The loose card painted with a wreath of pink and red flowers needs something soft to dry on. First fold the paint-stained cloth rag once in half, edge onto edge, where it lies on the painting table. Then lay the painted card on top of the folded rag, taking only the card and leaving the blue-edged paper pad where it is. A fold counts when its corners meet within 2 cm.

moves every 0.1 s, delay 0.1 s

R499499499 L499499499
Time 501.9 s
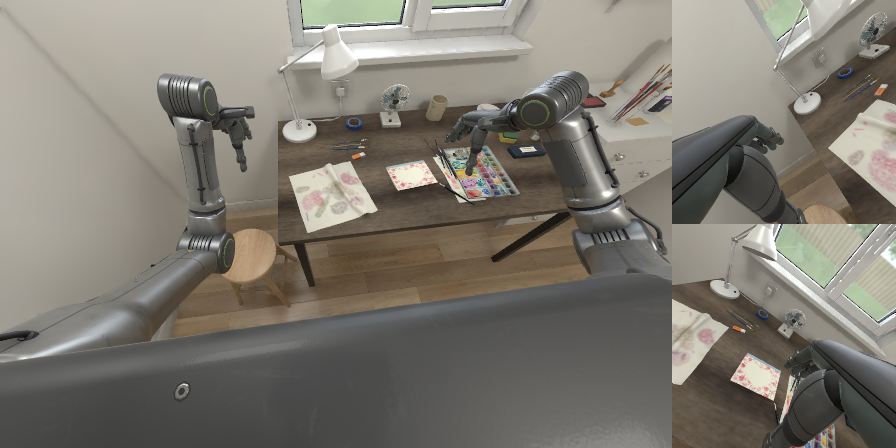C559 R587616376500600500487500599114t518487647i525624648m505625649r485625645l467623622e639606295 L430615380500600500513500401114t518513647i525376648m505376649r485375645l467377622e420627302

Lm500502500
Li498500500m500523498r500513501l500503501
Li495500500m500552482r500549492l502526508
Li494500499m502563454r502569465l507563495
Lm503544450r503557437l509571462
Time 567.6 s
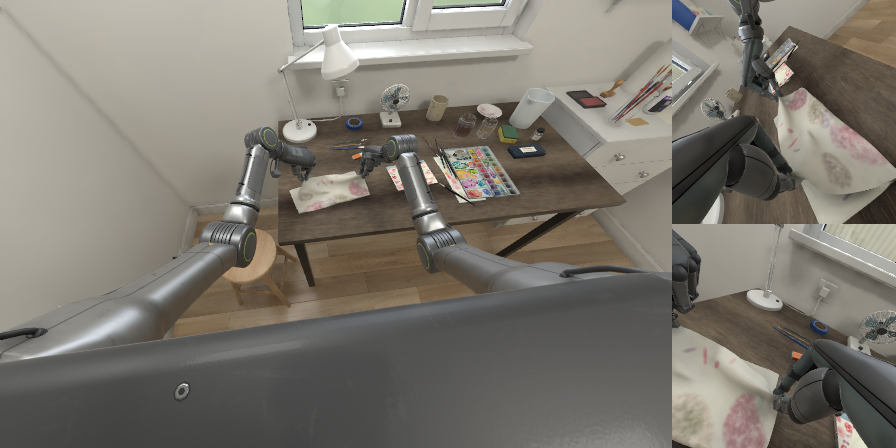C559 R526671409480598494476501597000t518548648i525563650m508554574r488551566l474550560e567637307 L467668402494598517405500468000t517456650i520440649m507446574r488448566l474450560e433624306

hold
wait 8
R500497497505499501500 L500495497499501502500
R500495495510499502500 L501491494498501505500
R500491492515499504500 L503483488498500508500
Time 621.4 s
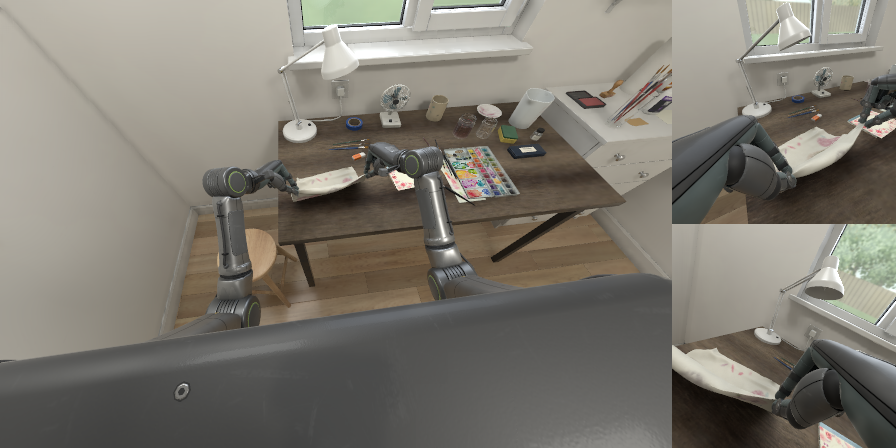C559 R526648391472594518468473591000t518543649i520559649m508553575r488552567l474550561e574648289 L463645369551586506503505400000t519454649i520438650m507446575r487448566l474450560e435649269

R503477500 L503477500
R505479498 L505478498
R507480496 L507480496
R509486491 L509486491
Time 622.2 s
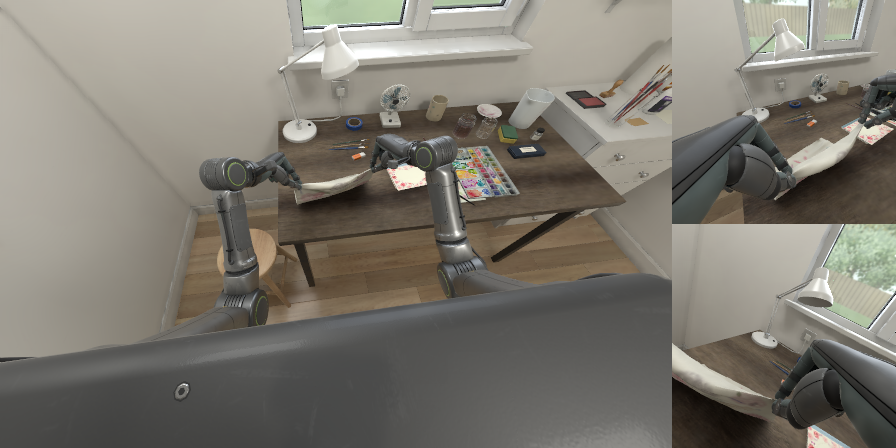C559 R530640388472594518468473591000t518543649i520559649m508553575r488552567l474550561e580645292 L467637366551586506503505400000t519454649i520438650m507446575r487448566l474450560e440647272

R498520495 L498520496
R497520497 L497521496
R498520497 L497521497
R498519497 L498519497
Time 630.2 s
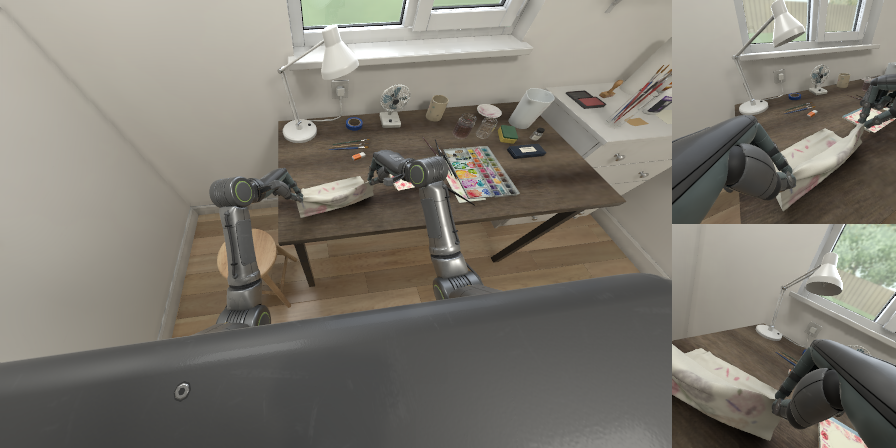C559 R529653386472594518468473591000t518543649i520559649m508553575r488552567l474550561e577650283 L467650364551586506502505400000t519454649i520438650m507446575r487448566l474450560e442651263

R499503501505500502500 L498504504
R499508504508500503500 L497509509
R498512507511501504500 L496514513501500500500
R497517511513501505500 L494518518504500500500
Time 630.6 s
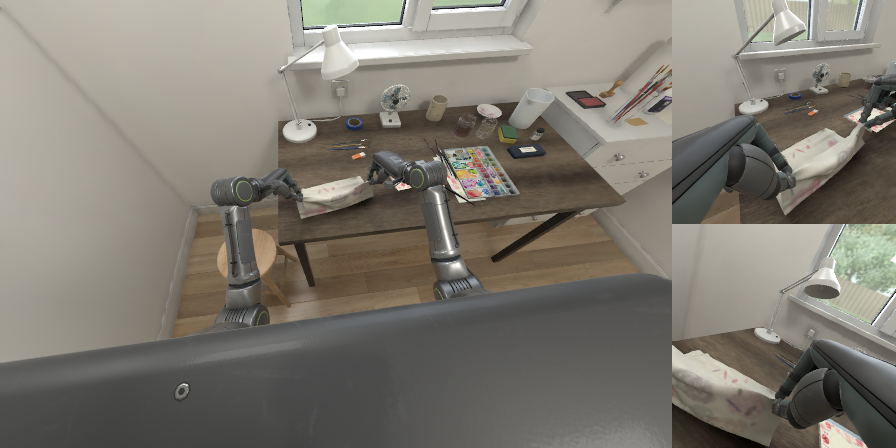C559 R529654388470592523468467589000t518543649i520559649m508553575r488552567l474550561e577650281 L466651366551586506502505400000t519454649i520438650m507446575r487448566l474450560e441651264

R497520513514501505500t502525490i504476489 L493521520507500500500
R497521515514501505500t503529488i505473486 L493523521511500500500t502473489i505526488
R497522515514501505500t503533486i506469484 L493524521515499500500t502469487i506530486
R496521516515501505500t504536484i506466481 L493525521517499500500t503465485i507533484
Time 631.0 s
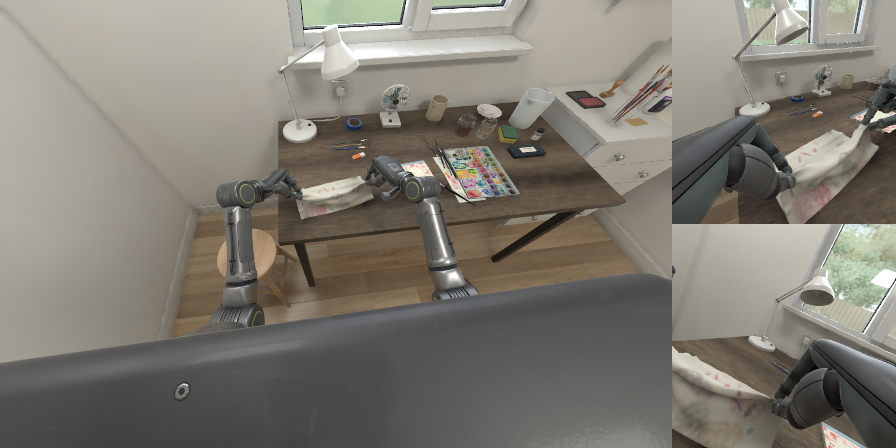C559 R528661393465586537471453583000t518544648i521559649m508553575r488552567l474550561e575653275 L464658373551585512502513401000t519454649i520438650m507446575r487448566l474450560e438651264

R496521516515502505500t504539481i507462478 L493525521519499500500t503462482i507537480
R496520516515502505500t505541480i508461476 L493524521519499501500t504458479i508540477
R496519516514502505500 L493523519519499500500t504457478i509542476
R497516514513501504500 L494520516519499500500
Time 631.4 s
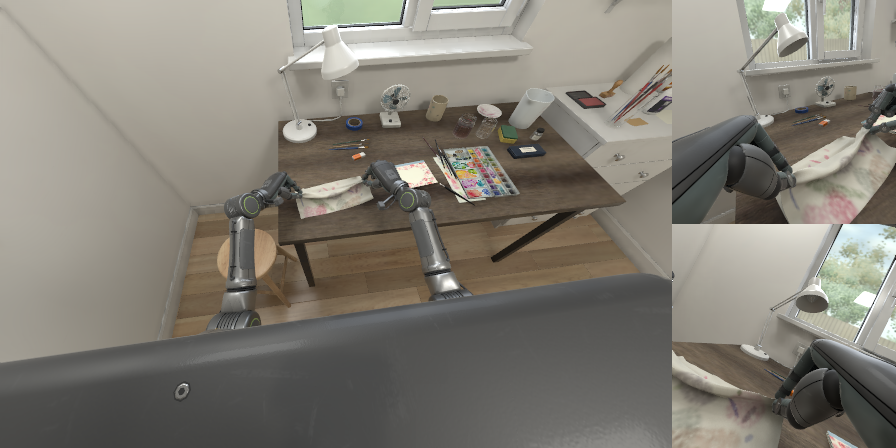C559 R526667399461577550475439575000t518544648i520559649m508553575r488552567l474550561e573654272 L462666381551581528502532405000t519454649i520438650m507446575r487448566l474450560e436652260

R498513512511502503500 L494517512519499500500
R499509509 L496513508517499500500
R499506505t504534485i507467482m500500499r500500499 L496509505513499501500
R499503502t503527489i505474487m500501498r500501498l500501499 L497505502509499500500t504457478
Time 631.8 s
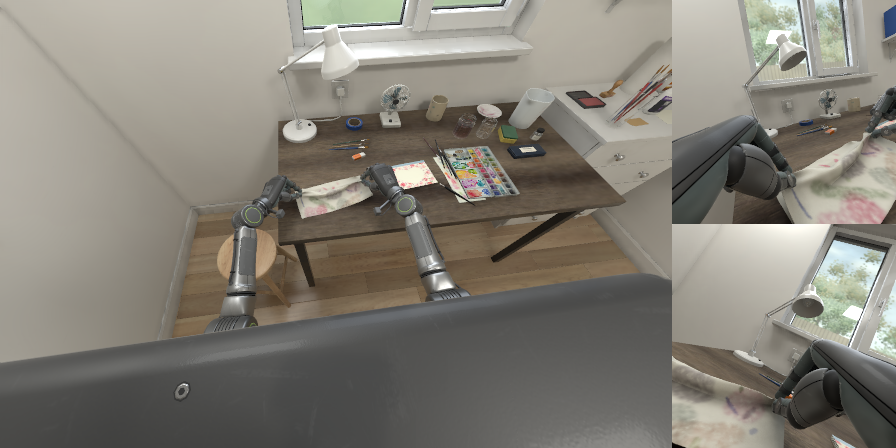C559 R525671404459570559478430568000t518544648i520559649m508553575r488552567l474550561e571654273 L461672386551574544502550413000t519454649i520438650m507446575r487448566l474450560e435653257

Rt502520493i504480492
Rr500500499 Lt503463483i507536481m500500499r500500499
Rm500500501 Lt502470488i506529487m500500498r500499498l500500499
Rr500500501l501499501 Lt501477492i504522491
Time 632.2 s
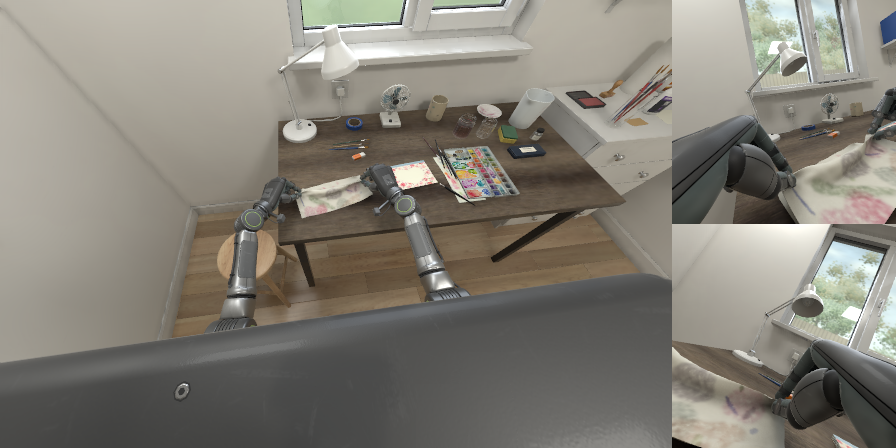C559 R525672404460570559478430568000t518543649i520559649m508554573r488552565l473551559e571654273 L460672387550572548502555416000t519454649i520438650m507446574r488448566l474450560e435654256

Rr500500501 Lr500500499
Lm500500501r500501501l501500501
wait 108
R500499501 L500499501
R499499504 L499499503
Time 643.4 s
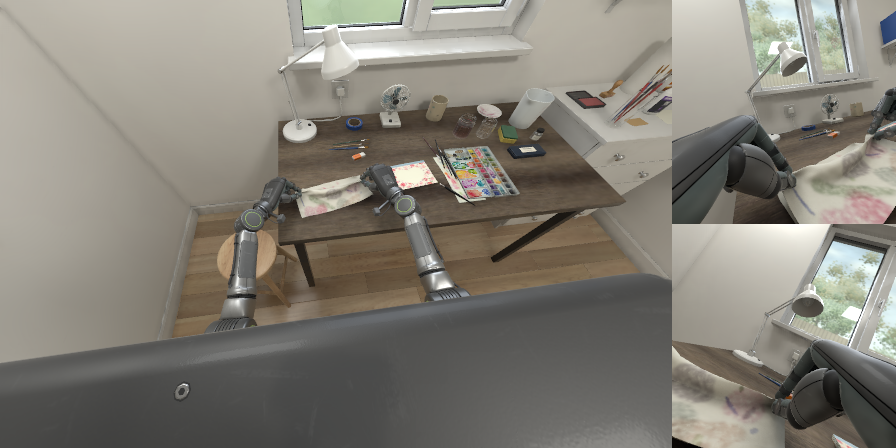C559 R525672404460570559478430568000t518543649i520559649m508554574r488552566l474550560e571654273 L460672387550572548502555416000t519454649i520438650m507446574r488449566l474450560e435654256

R498499507 L497500506
R498501510 L496501508
R498503511499500500500 L495504509
R498505511498500500500 L495506508
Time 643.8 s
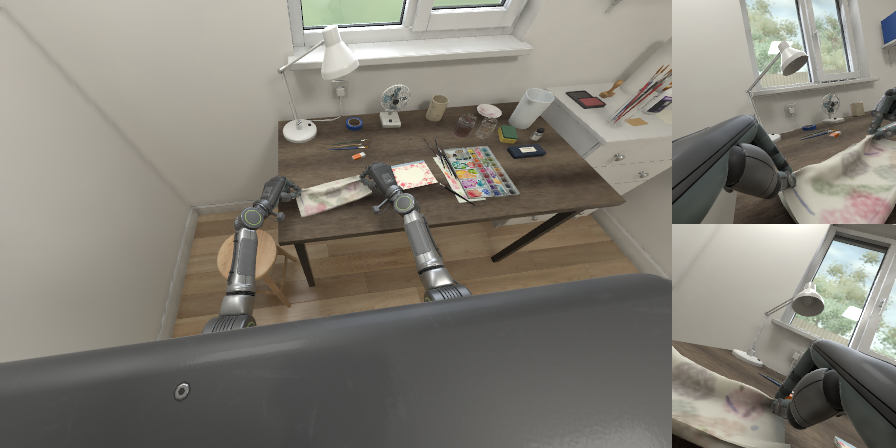C559 R525673407460570559478430568000t518543649i520559649m508554574r488552566l474550560e570653275 L460673389551571548502555416000t519454649i520438650m507446574r488449566l474450560e434653258

R498507508497500499500 L497508505
R498508506496500499500 L498507503
R499506503496500499500 L499506501
R499504501497500499500 L499504500
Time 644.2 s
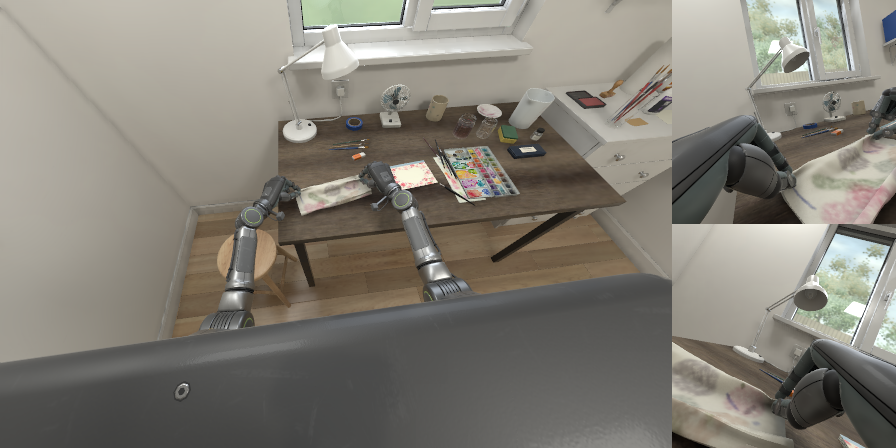C559 R524675410460572557478432570000t518543649i520559649m508554574r488552566l474550560e570652279 L459676391551571548502555416000t519454649i520438650m507446574r488449566l474450560e432653260

R500502500498500499500
hold
hold
R500499499
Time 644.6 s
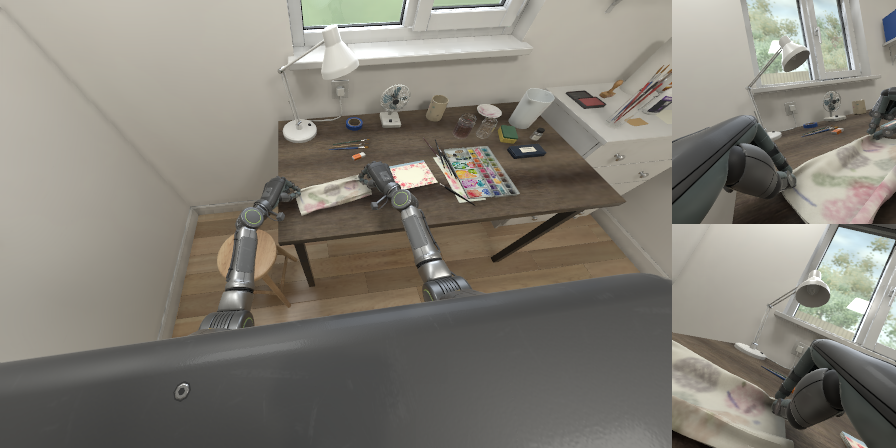C559 R524676410460574555477434572000t518543649i520559649m508554574r488552566l474550560e570651280 L459677391551571548502555417000t519454649i520438650m507446574r488449566l474450560e432653260

hold
hold
hold
hold
hold
hold
hold
hold
hold
hold
hold
L500499499
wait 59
L500498500t500479492i503520492m500501501r500500501l501501501
L500497501t499491496i501508497m500502506r500502504l501502504
L500496502t497505498i496492499m500499509r501504506l501503507
L499496502t498510499i492484500m500501511r500503509
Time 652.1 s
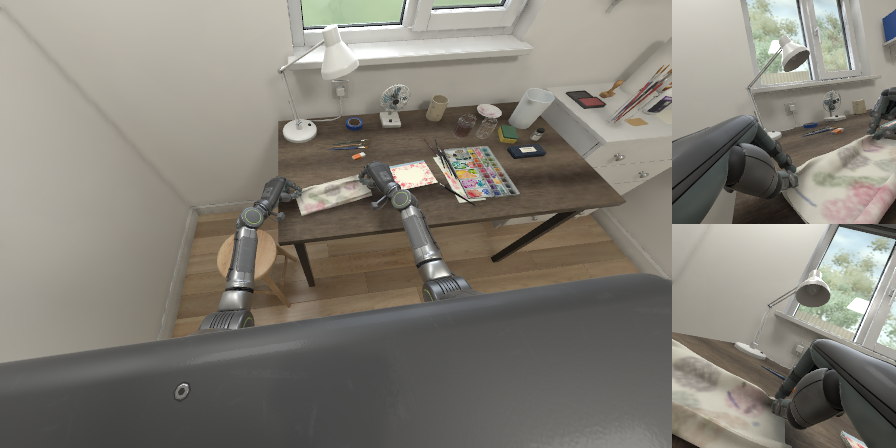C559 R524677410460574555477434572000t518543649i520559649m508554574r488552566l474550560e570651280 L459676392551571548502555416000t520454649i527440650m507447576r488449568l474451562e432652260

L498494502t501512499i495484499m500501509r500501507l500501503
L497492501t500508500i498491500m500501505r500500505l500500502
L496488499t500502500l500500502
L494485497
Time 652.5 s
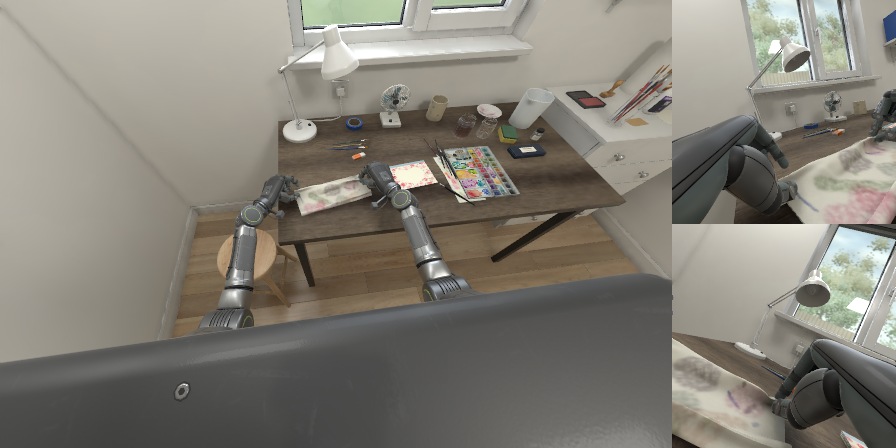C559 R524677410460574555477434572000t518543649i520559649m508554574r488552566l474550560e570651280 L458675392551572548502555416012t518465648i518424649m507448588r488452577l474453568e431652261

L492480495l501500502
L490475495499500501500
L485467499495500502500
L479461506491500504500
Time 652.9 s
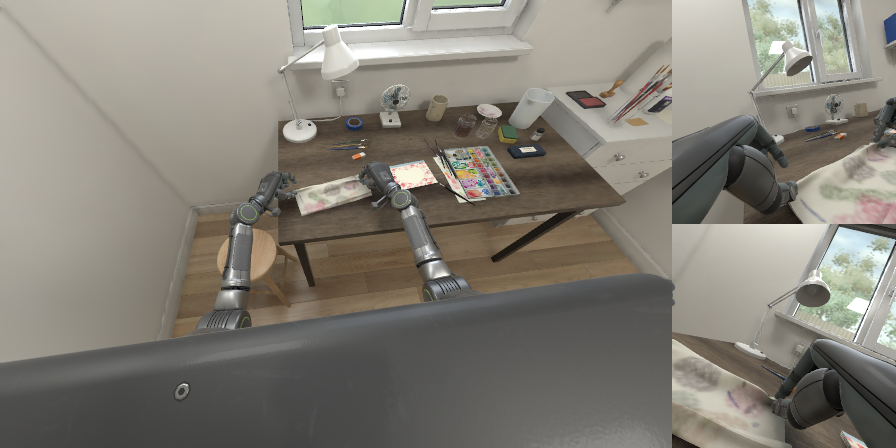C559 R524677410460574555477434572000t518543649i520559649m508554574r488552566l474550560e570651280 L456669392550572548502555416012t518465648i518424649m507448589r488452578l475453570e430652260

L472461516486500505500
L468465525482500507500
L466472533480500507500
L466477537480500508500
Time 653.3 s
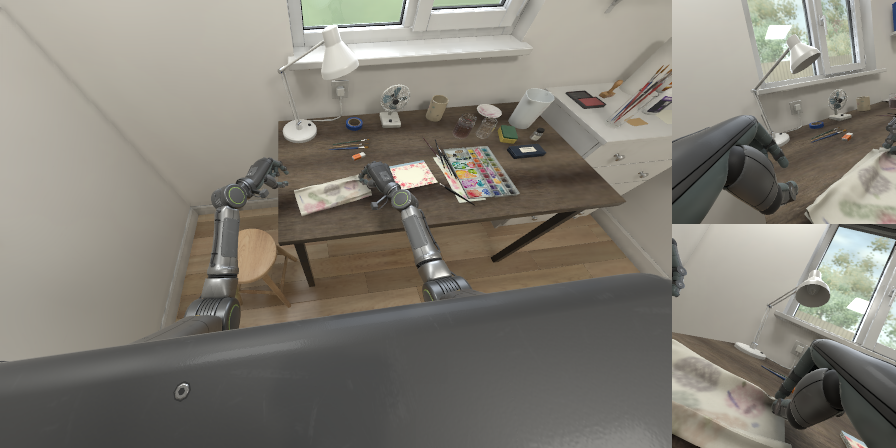C559 R524676410460574555477434572000t518543649i520559649m508554574r488552566l474550560e570651280 L448658395547580538499543410011t518465648i518424649m507448589r488452578l475453570e421649270

L470483536480500508500
L475487531480500508500
L482491523482500508500
L488493516485500507500
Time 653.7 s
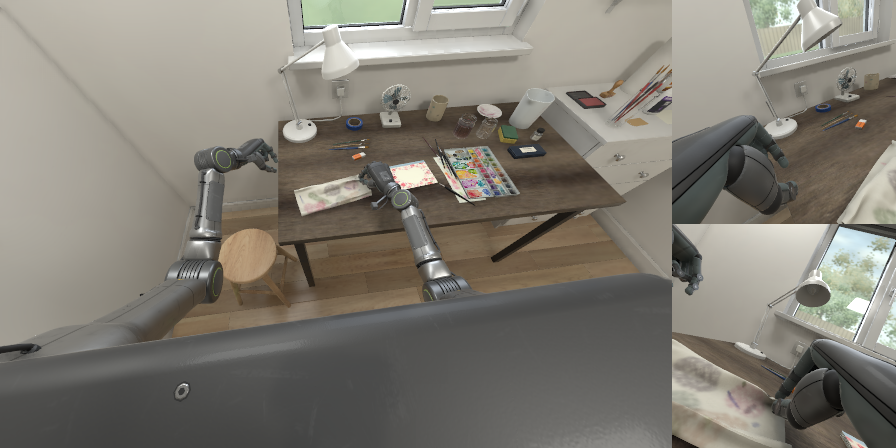C559 R524677410461574555477434572000t518543649i520559649m508554574r488552566l474550560e570651280 L438653406540590518496521402011t518465648i518424649m507448589r488452578l475453570e411636289

L493495509490500505500
hold
hold
hold
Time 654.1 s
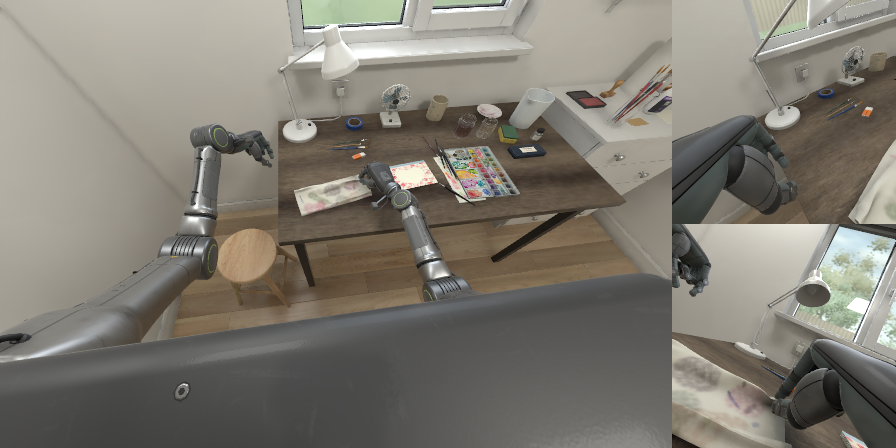C559 R524677410461574555477434572000t518543649i520559649m508554574r488552566l474550560e570651280 L435652410535594505495507400011t518465648i518424649m507448589r488452578l475453570e410627299

hold
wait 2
R500497499
R500496499
R499493500
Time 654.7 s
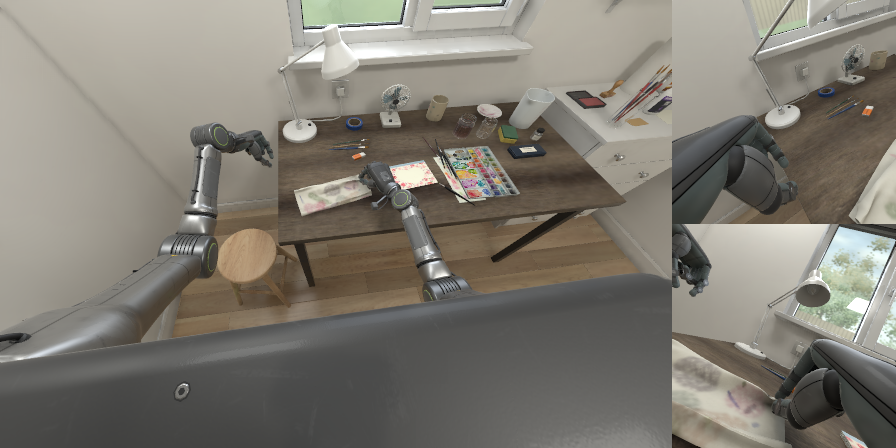C559 R524676410460574555477434572000t518543649i520559649m508554574r488552566l474550560e570651280 L435652410534594505495507400011t518465648i518424649m507448589r488452578l475453570e410627299

R499490500
R499488502
R499488503
R498489504
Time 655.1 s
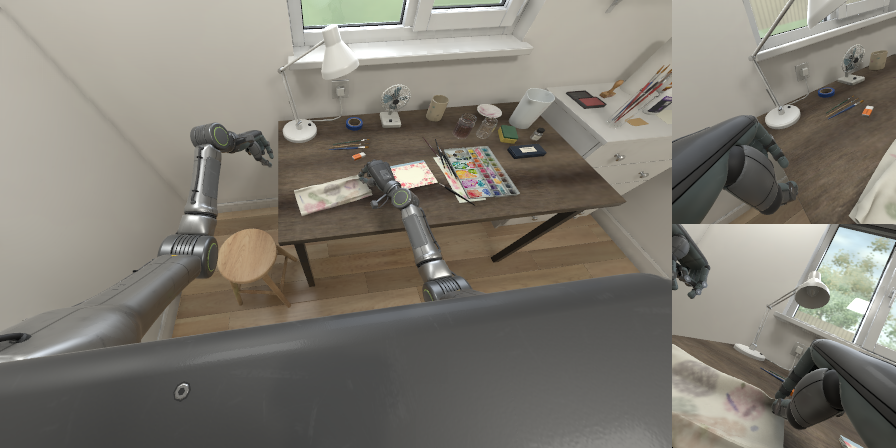C559 R524674410460574555477434572000t518543649i520559649m508554574r488552566l474550560e570651280 L435652410534594505495507400011t518465648i518424649m507448589r488452578l475453570e410627299

R498491505
R498493505
R499495504
hold
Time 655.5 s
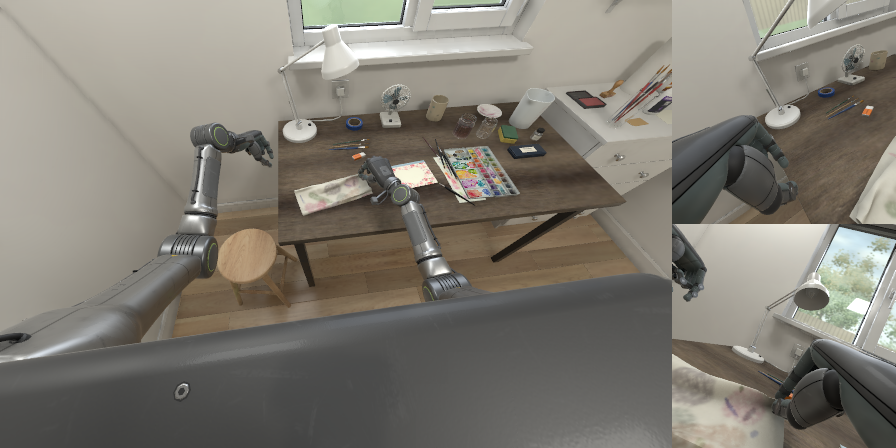C559 R524671412460574555477434572000t518543649i520559649m508554574r488552566l474550560e570651282 L435652410534594505495507400011t518465648i518424649m507448589r488452578l475453570e410627299

hold
hold
L505499497500501500500t500499500i500501500
L511500495500503499500t500496500i500504500
L523501491499507499500t500496500
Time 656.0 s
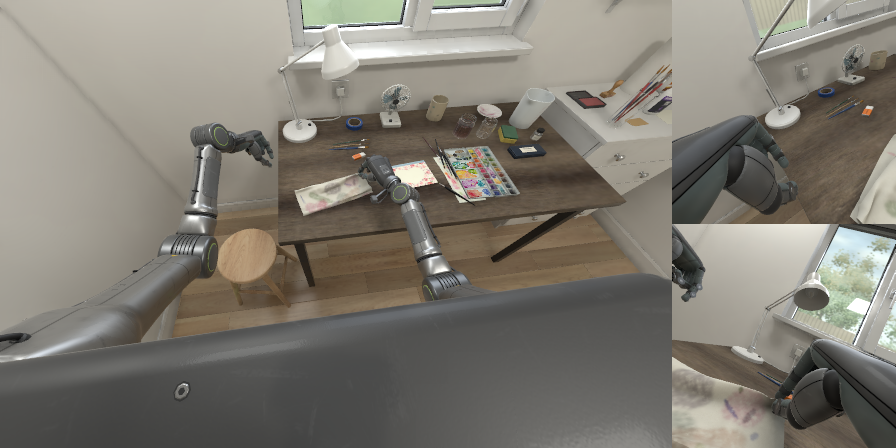C559 R523671412460574555477434572000t518543649i520559649m508554574r488552566l474550560e570650283 L435652410534594505495507400011t518465648i518424649m507448589r488452578l475453570e410627299

L534502488498510499500t500496500i500504500
L548504483497512499500t500496499i500504499
L559505480496513498500t501485495i502515495m500500497r500499497l500500498
L565506477496514498500t500501500i500499500m500501500r499500500l500500501
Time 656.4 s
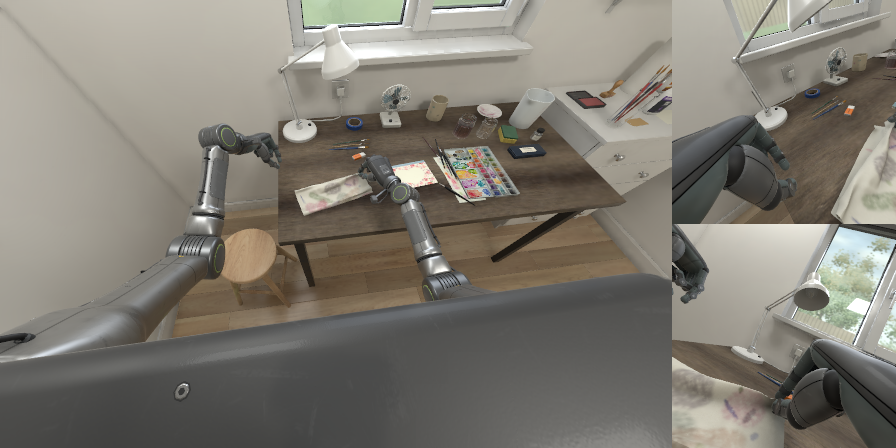C559 R524671412461574555477434572000t518543649i520559649m508554574r488552566l474550560e570650283 L445653406535594500486505401004t518460648i519429649m507448588r488452578l475453570e415629299

L569506476496514498500t501493498i501507498m500500499r500500499l500500499
L570508476497514498500t502485495i503514495m500500496r500499497l500500497
L571509477497514498500t502478491i504521491m500500496r500500496l501500497
L571511478496515498500t499506502i498494502m500500502r500500502l500501502
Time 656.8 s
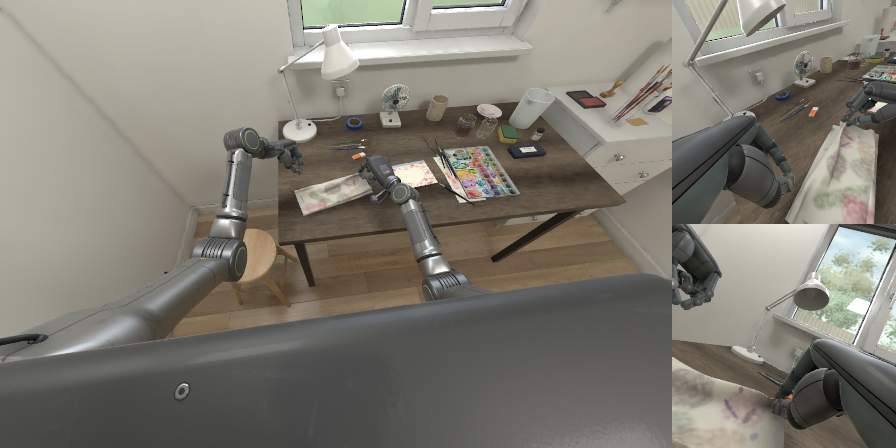C559 R523671412461574555477434572000t518543649i520559649m508554574r488552566l474550560e570650283 L466656399536593491471502404000t519451645i520438646m508448586r488452576l474453569e429631299

L571512479496515498500t499510503i498490503r500500502
L569515481496515498500m500500504r500500502l500500502
L567516483497514498500i499495501r500500502l501500501
R499498499 L561519487497514498500
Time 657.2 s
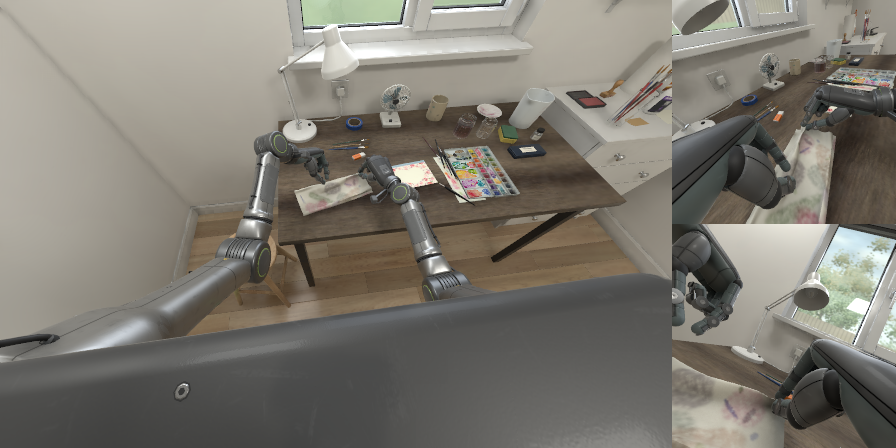C559 R523671412461574555477434572000t518543649i520559649m508554574r488552566l474550560e570650283 L489660392536591480456498410002t518458648i519430649m508448588r488452577l474454570e443630298

L555521489497514498500l500500501
L546524493497514498500
L539525496497513498500
L530526499498511498500
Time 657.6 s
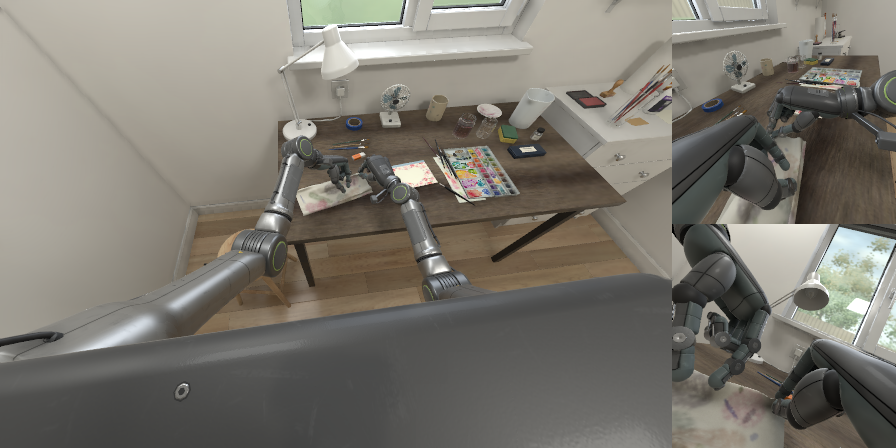C559 R523671413460574555477434572000t518543649i520559649m508554574r488552566l474550560e569650283 L508667388534590471441496419004t518460648i519429649m508448589r488452579l474454571e453624302

L522525500498508499500t500499500
L514522501499505499500
L508519501
L503514501
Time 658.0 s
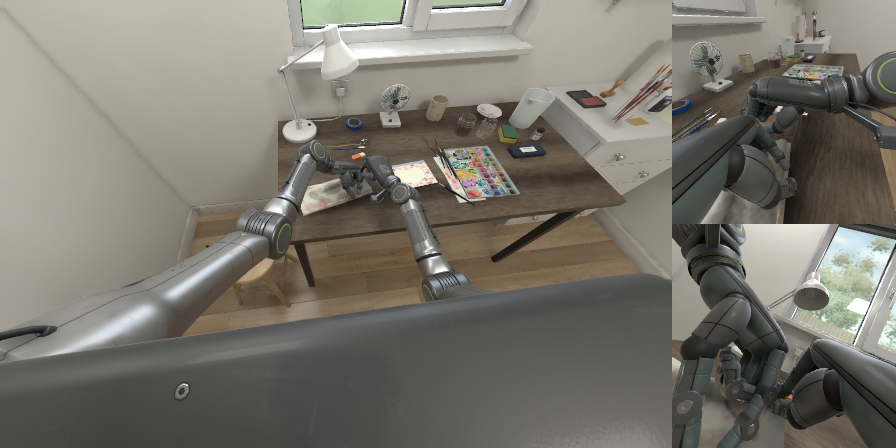C559 R523671412460574555477434572000t518543649i520559649m508554574r488552566l474550560e569650283 L517676387531588464432494426003t518459648i519429649m508448589r488452579l474454571e456615309

L500509501501499500500
L499504500
hold
R499499500 Li500501500
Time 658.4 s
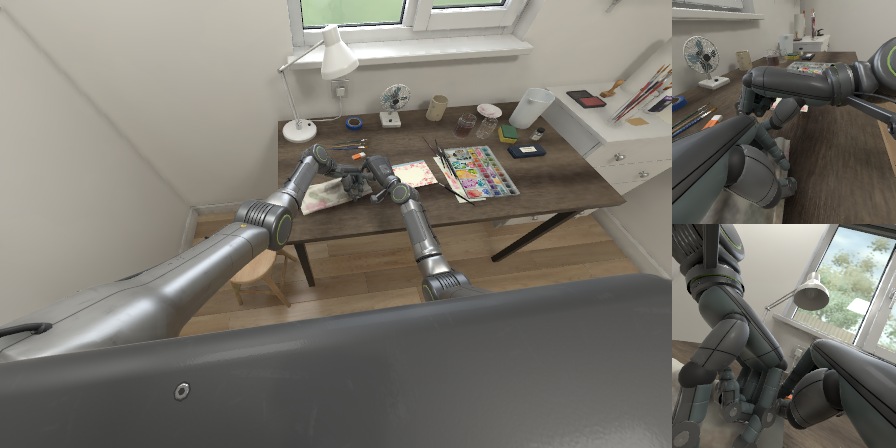C559 R523671412460574555477434572000t518543649i520559649m508554574r488552566l474550560e569650283 L518680388531588465432494427003t518459648i519429649m508448589r488452579l474454571e456612312

R499499501
R498499504
R497499506 Li499500501
R496499507
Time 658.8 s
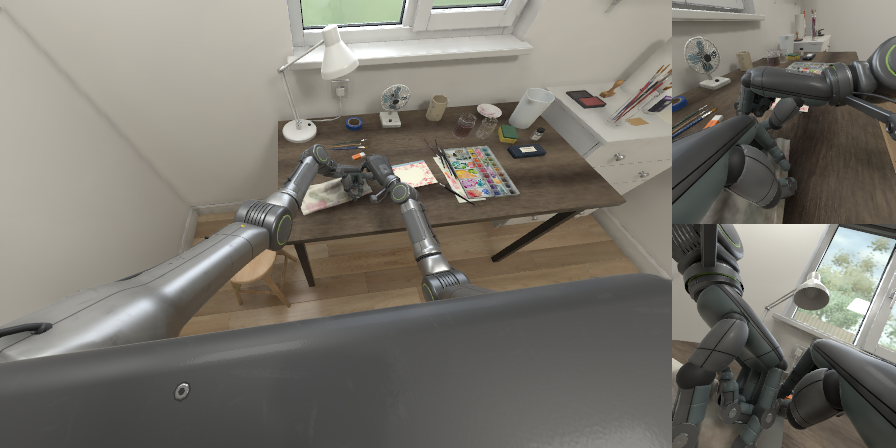C559 R523671413460574555477434572000t518543649i520559649m508554574r488552566l474550560e569650283 L518680389531588465433495426003t518459648i519430649m508448589r488452579l474454571e456612312

R496499507
R497499505
R498499504
Li500498500
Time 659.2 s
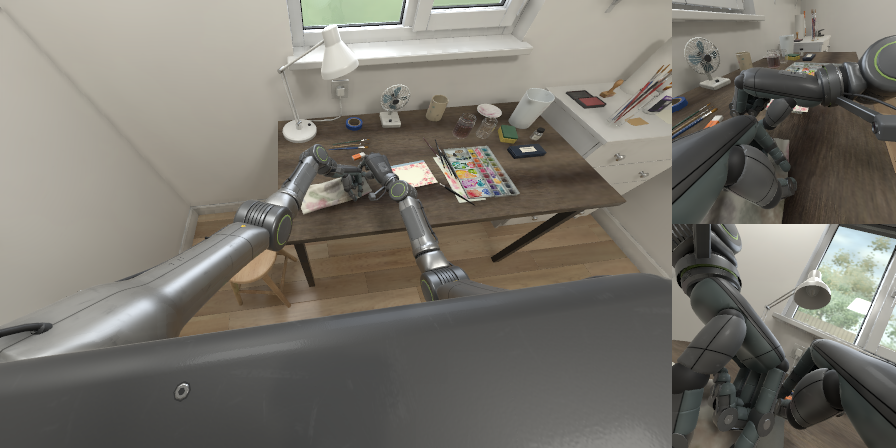C559 R522671416460574555477434572000t518543649i520559649m508554574r488552566l474550560e569649286 L518680389532588465433495426002t518459648i519431650m508448589r488452579l474454571e456612312

hold
Li499498500
R499498499 Li499498500
hold
Li499498500
R498499498502500500500
R498499497505500502500
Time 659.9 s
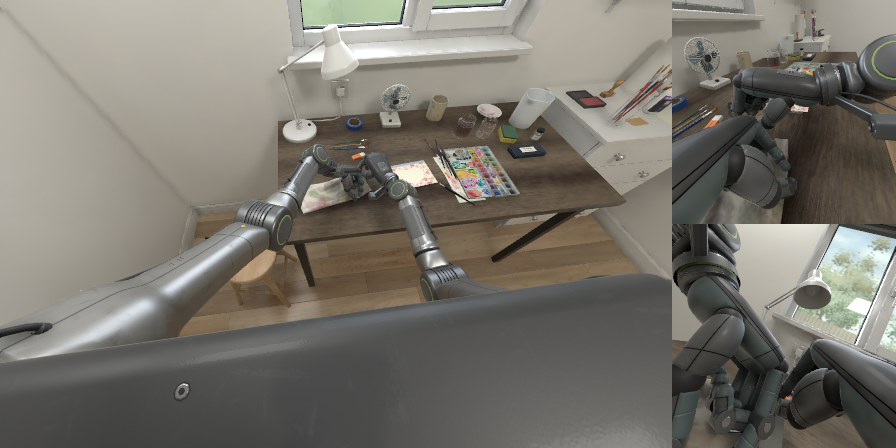C559 R522671416460574555477434572000t518543649i520559649m508554574r488552566l474550560e569649287 L518680389531588465433495426003t518459648i519430649m508448589r488452579l474454571e456612312

R499500497508500503500
R499501497510500503500 Li499498501
R500501498510500503500
R500501498509500503500
